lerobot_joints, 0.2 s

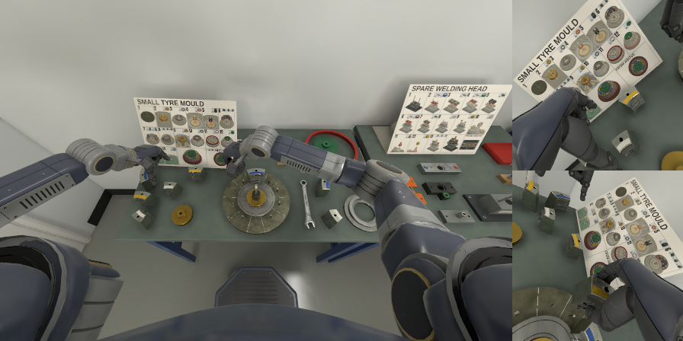R joints 15 60 -83 83 48 -56 17, 503 80 143, 3 0 -100, 63 78 2, 34, tips 15 23 124, 23 72 125, 6 72 125, -10 43 56, -22 42 51. L joints 82 86 -108 104 69 -38 22, 472 342 172, 0 0 -100, -99 17 0, 63, tips 15 8 124, 15 -97 126, 6 -43 74, -10 -40 66, -21 -39 59. Torso joints 704. Base. Head 0 56. Camera 106 2 703, 56 0 -83, 0 -100 0
{"right_j1.pos": 15.4, "right_j2.pos": 60.4, "right_j3.pos": -82.7, "right_j4.pos": 83.3, "right_j5.pos": 48.0, "right_j6.pos": -56.3, "right_j7.pos": 17.0, "right_grip.pos": 35, "right_thumb_x.pos": 15.0, "right_thumb_y.pos": 23.1, "right_thumb_z.pos": 123.8, "right_index_x.pos": 23.4, "right_index_y.pos": 71.7, "right_index_z.pos": 125.5, "right_middle_x.pos": 6.1, "right_middle_y.pos": 71.8, "right_middle_z.pos": 125.3, "right_ring_x.pos": -10.0, "right_ring_y.pos": 43.3, "right_ring_z.pos": 55.8, "right_little_x.pos": -21.9, "right_little_y.pos": 41.9, "right_little_z.pos": 50.9, "left_j1.pos": 82.0, "left_j2.pos": 86.4, "left_j3.pos": -107.8, "left_j4.pos": 103.9, "left_j5.pos": 68.6, "left_j6.pos": -37.9, "left_j7.pos": 21.7, "left_grip.pos": 65, "left_thumb_x.pos": 14.8, "left_thumb_y.pos": 7.7, "left_thumb_z.pos": 124.2, "left_index_x.pos": 14.6, "left_index_y.pos": -96.7, "left_index_z.pos": 126.3, "left_middle_x.pos": 6.2, "left_middle_y.pos": -43.5, "left_middle_z.pos": 73.8, "left_ring_x.pos": -9.7, "left_ring_y.pos": -40.3, "left_ring_z.pos": 66.2, "left_little_x.pos": -21.4, "left_little_y.pos": -39.1, "left_little_z.pos": 59.5, "t1.pos": 704.0, "forward.pos": 0.0, "left.pos": 0.0, "turn_left.pos": 0.0, "pan.pos": 0.1, "tilt.pos": 55.7}

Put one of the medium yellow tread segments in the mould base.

{"right_j1.pos": 15.1, "right_j2.pos": 60.0, "right_j3.pos": -84.2, "right_j4.pos": 81.9, "right_j5.pos": 57.1, "right_j6.pos": -52.8, "right_j7.pos": 1.8, "right_grip.pos": 20, "right_thumb_x.pos": 19.9, "right_thumb_y.pos": 65.1, "right_thumb_z.pos": 105.0, "right_index_x.pos": 21.5, "right_index_y.pos": 47.3, "right_index_z.pos": 117.3, "right_middle_x.pos": 5.2, "right_middle_y.pos": 48.4, "right_middle_z.pos": 115.7, "right_ring_x.pos": -10.2, "right_ring_y.pos": 43.6, "right_ring_z.pos": 55.6, "right_little_x.pos": -21.2, "right_little_y.pos": 41.0, "right_little_z.pos": 51.8, "left_j1.pos": 82.0, "left_j2.pos": 86.4, "left_j3.pos": -107.8, "left_j4.pos": 103.9, "left_j5.pos": 68.5, "left_j6.pos": -37.9, "left_j7.pos": 21.7, "left_grip.pos": 66, "left_thumb_x.pos": 14.2, "left_thumb_y.pos": 7.8, "left_thumb_z.pos": 124.2, "left_index_x.pos": 14.5, "left_index_y.pos": -101.0, "left_index_z.pos": 124.8, "left_middle_x.pos": 6.2, "left_middle_y.pos": -43.1, "left_middle_z.pos": 73.4, "left_ring_x.pos": -9.7, "left_ring_y.pos": -40.4, "left_ring_z.pos": 66.3, "left_little_x.pos": -21.3, "left_little_y.pos": -39.2, "left_little_z.pos": 59.9, "t1.pos": 704.3, "forward.pos": 0.0, "left.pos": 0.0, "turn_left.pos": 0.0, "pan.pos": 0.1, "tilt.pos": 55.7}
